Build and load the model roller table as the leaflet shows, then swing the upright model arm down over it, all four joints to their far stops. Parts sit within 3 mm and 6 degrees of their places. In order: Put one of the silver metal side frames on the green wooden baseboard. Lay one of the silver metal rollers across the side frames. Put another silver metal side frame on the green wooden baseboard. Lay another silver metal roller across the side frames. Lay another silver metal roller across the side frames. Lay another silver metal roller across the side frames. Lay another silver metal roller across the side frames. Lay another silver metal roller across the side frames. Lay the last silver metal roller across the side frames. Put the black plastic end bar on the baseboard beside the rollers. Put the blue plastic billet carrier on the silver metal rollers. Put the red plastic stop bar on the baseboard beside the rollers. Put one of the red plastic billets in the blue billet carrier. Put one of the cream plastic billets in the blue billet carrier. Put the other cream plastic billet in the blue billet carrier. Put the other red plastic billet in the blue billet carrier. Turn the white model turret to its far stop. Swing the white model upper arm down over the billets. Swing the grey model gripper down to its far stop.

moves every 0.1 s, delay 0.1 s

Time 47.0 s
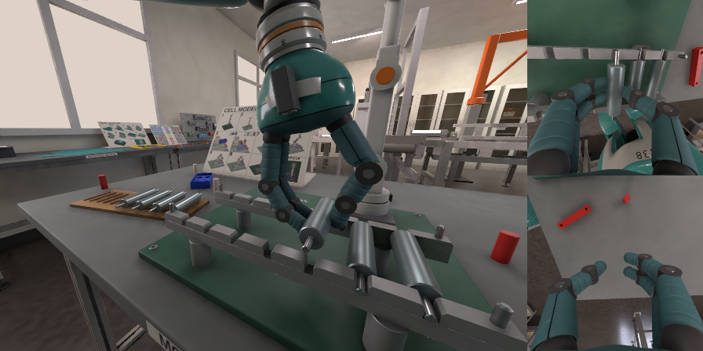C515 R597493281500600500549500587024t500479645i512520646m488519646e631437214 L513522292521597488585476453016t500516644i512484646m488484646e427456301 E498515

L501505500
L501506501
L501506501
L501506500
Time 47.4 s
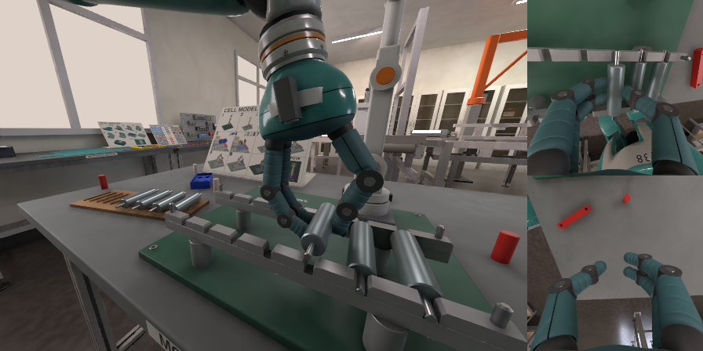C515 R597493281500600500549500587024t500479645i512520646m488519646e631437214 L514525292521597488585476453016t500516644i512484646m488484646e428457301 E498515

L501506500500499500500
L500505500
L500505500
L500504500
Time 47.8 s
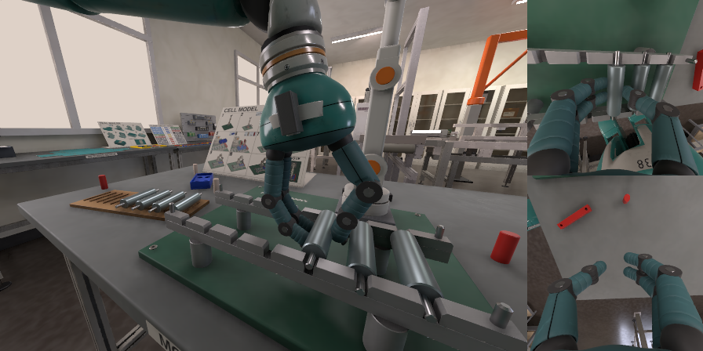C515 R597493281500600500549500587024t500479645i512520646m488519646e631437214 L514527292521597489585476454016t500516644i512484646m488484646e428458301 E498515

L500503500
Lt500481492
hold
hold
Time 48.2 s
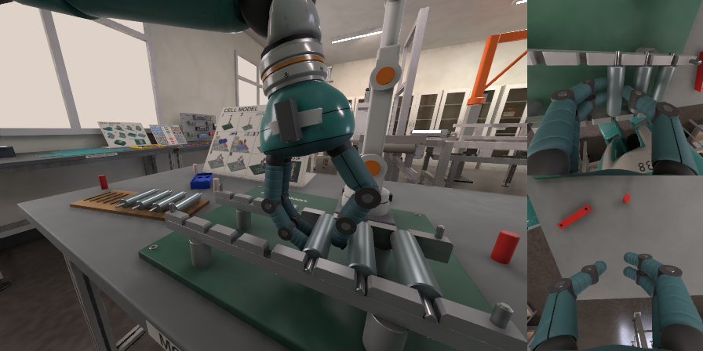C515 R597493281500600500549500587024t500479645i512520646m488519646e631437214 L514528292521597489585476454016t500517644i512484646m488484646e428459302 E498515

Lt500489496i500509497m500510497
L499500500t500499500i500501500m500501500
L499500501t500501500i500499500m500499500
L498499501t500502500i500497500m500497500
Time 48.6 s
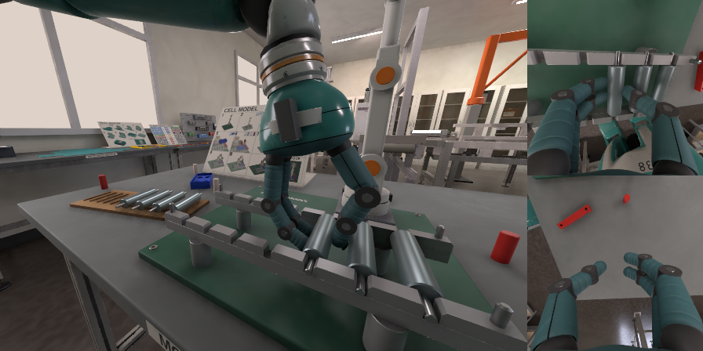C515 R597493281500600500549500587024t500479645i512520646m488519646e631437214 L514528292521597489585476453018t500518645i512483646m488483646e428459302 E498515

L499493501t500503499i500496500m500496500
L499488501
L498484503i500497500m500497500
L495482504t500500501i500500501m500500501
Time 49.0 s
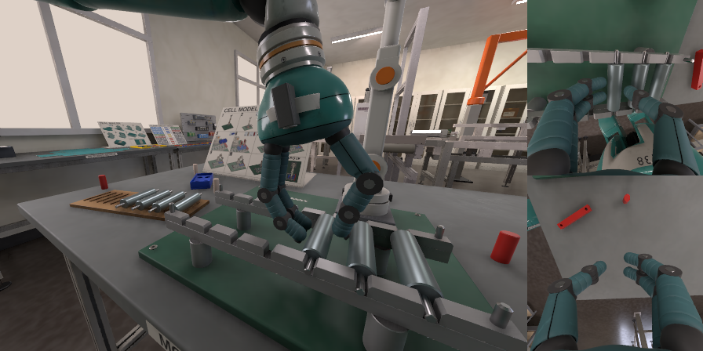C515 R597493281500600500549500587024t500479645i512520646m488519646e631437214 L513524293521597489585476454024t500521644i512480646m488480646e427458301 E498515

L489477508501499501500t500500501e490482495
L480475512501497503500
L468481519501497503500i500500499m500500499
L457492526501497503500i500499500
